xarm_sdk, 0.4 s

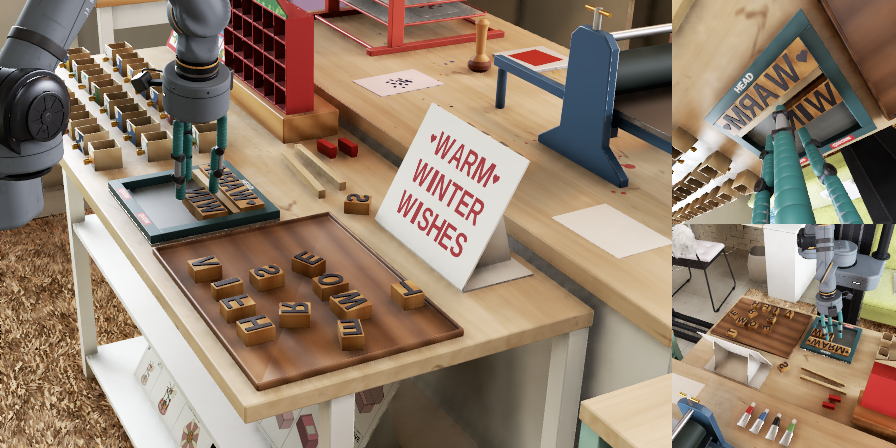R 419 84 41, 0 20 -98, 0 -98 -20, 47. Base. Camera -115 -1456 766, 41 80 -44, 89 -45 1
arm.set_servo_cartesian([419.0, 84.2, 41.3, -168.6, -0.1, 0.0])
arm.set_gripper_position(312)
base.move(0.0, 0.0, 0.0)

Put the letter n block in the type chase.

arm.set_servo_cartesian([419.1, 84.1, 41.3, -168.8, -0.6, 0.0])
arm.set_gripper_position(412)
